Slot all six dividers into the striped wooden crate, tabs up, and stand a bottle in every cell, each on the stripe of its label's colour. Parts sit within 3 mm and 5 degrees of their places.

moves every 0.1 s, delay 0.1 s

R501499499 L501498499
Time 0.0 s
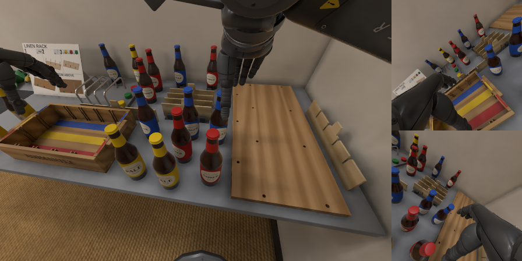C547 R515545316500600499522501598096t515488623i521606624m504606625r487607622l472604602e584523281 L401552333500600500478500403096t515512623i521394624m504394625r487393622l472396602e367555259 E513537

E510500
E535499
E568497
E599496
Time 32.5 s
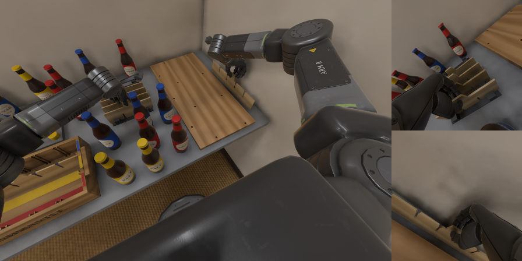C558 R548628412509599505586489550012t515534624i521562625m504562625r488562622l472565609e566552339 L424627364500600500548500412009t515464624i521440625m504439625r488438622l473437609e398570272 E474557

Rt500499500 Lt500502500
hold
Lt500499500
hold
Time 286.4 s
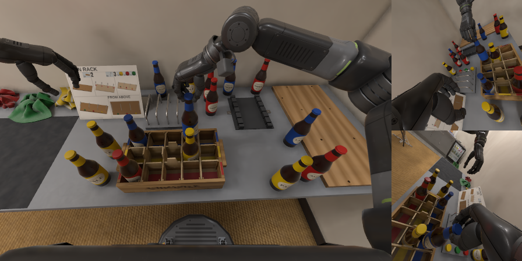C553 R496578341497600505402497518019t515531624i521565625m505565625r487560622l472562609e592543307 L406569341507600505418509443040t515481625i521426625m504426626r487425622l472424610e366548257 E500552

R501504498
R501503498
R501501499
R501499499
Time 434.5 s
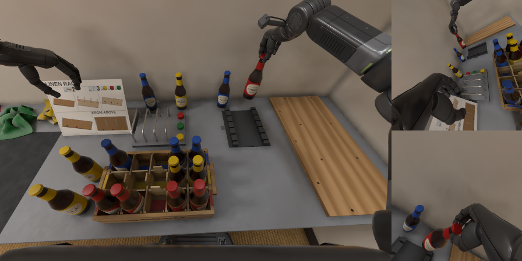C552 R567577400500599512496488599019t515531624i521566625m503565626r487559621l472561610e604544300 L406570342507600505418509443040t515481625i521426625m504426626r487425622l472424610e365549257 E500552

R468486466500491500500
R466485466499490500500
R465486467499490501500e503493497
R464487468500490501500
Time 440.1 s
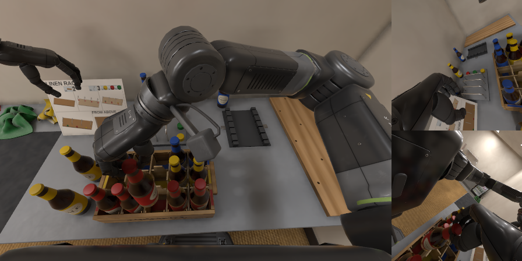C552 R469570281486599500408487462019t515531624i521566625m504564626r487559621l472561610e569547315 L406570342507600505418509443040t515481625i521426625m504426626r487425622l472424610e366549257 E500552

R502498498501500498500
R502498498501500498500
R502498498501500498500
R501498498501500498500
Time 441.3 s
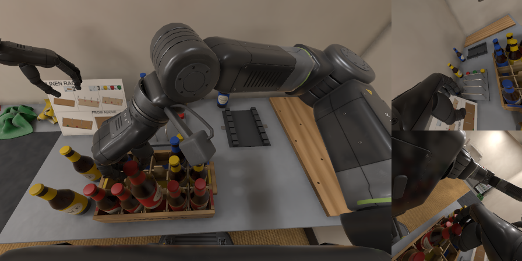C552 R470571280491600502408492462019t515531624i521566625m504564626r487559621l472561610e567544315 L406570342507600505418509443040t515481625i521426625m504426626r487425622l472424610e366549257 E500552

hold
hold
hold
R501499499
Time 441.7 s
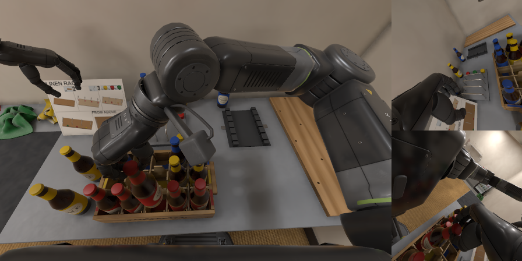C552 R470571280491600502408492462019t515531624i521566625m504564626r487559621l472561610e567544315 L406570342507600505418509443040t515481625i521426625m504426626r487425622l472424610e366549257 E500552

R501500499
R501502499
R502503499
R502504499
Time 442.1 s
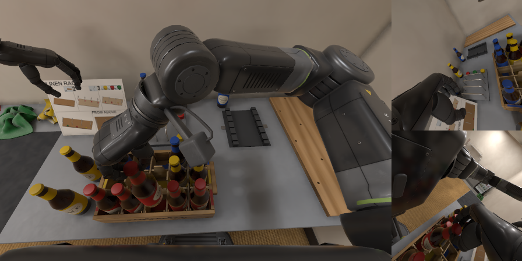C552 R469571280491600502408492462019t515531624i521566625m504564626r487559621l472561610e567544315 L406570342507600505418509443040t515481625i521426625m504426626r487425622l472424610e366549257 E500552

R502503499
R501503499
R501503499
R501504499
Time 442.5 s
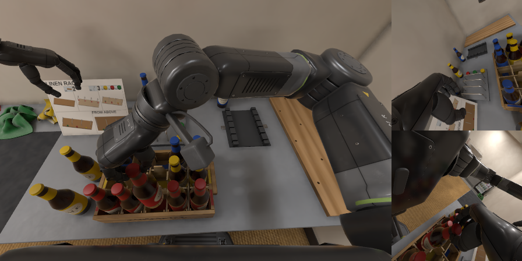C552 R470574280491600502408492462019t515531624i521566625m504564626r487559621l472561610e567546315 L406570342507600505418509443040t515481625i521426625m504426626r487425622l472424610e366549257 E500552

R501504499
R501503499
R501503499
R501503499
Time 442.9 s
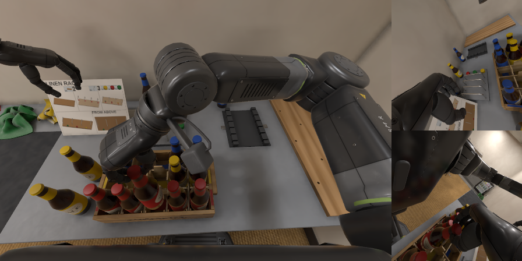C552 R470576281491600502408492462019t515531624i521566625m504564626r487559621l472561610e567547316 L406570342507600505418509443040t515481625i521426625m504426626r487425622l472424610e366549257 E500552

R501504499
R502505499
R502506499
R502507499
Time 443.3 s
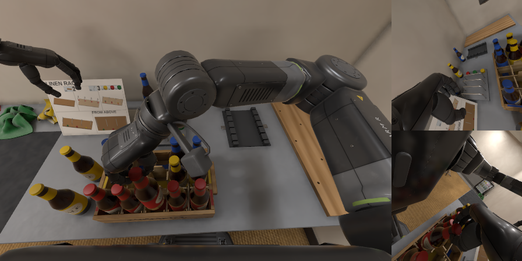C552 R469578280491600501408492462019t515531624i521566625m504564626r487559621l472561610e567549316 L406570342507600505418509443040t515481625i521426625m504426626r487425622l472424610e366549257 E500552

R502507499
R502505499
R501503499
hold
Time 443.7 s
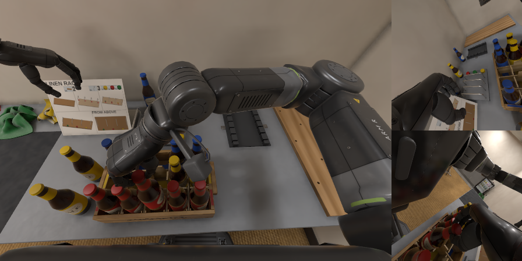C552 R470582281491600501408492462019t515531624i521566625m504564626r487559621l472561610e568551315 L406570342507600505418509443040t515481625i521426625m504426626r487425622l472424610e366549257 E500552

hold
hold
hold
hold
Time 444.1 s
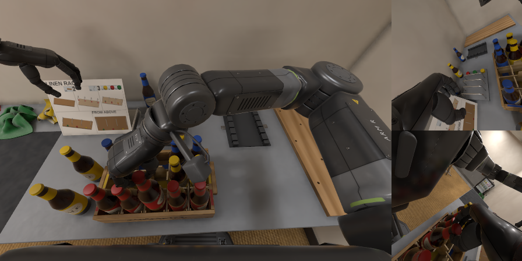C552 R470583281491600502408492462019t515531624i521566625m504563626r487559621l472561610e568552315 L406570342507600505418509443040t515481625i521426625m504426626r487425622l472424610e366549257 E500552

hold
hold
hold
R501499499
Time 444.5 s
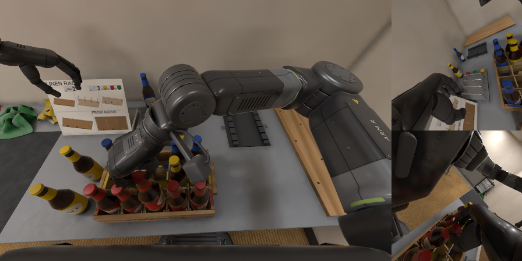C552 R470583281491600502408492462019t515531624i521566625m504564626r487559621l472561610e568552315 L406570342507600505418509443040t515481625i521426625m504426626r487425622l472424610e366549257 E500552

R501500499
R501502499
R502503499
R502503499
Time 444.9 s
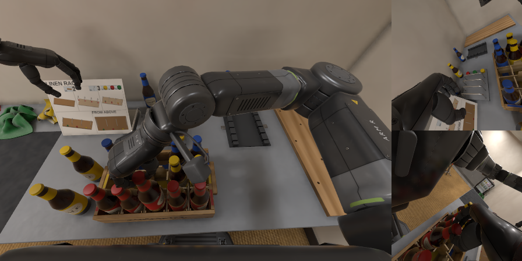C552 R470584281491600502408492462019t515531624i521566625m504564626r487559621l472561610e568552315 L406570342507600505418509443040t515481625i521426625m504426626r487425622l472424610e366549257 E500552

R501503499
R501502499
R501501499
hold
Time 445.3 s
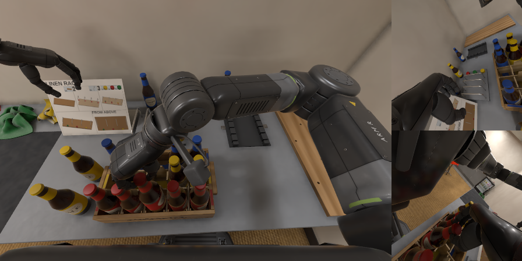C552 R470586281491600502408492462019t515531624i521566625m504564626r487559621l472561610e568554315 L406570342507600505418509443040t515481625i521426625m504426626r487425622l472424610e366549257 E500552

hold
hold
hold
hold
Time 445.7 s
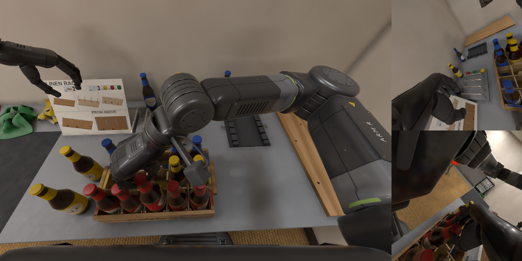C552 R470587281491600501408492462019t515531624i521566625m504563626r487559621l472561610e568554315 L406570342507600505418509443040t515481625i521426625m504426626r487425622l472424610e366549257 E500552

hold
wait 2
R501501500
R501504500e500500500
R501508500
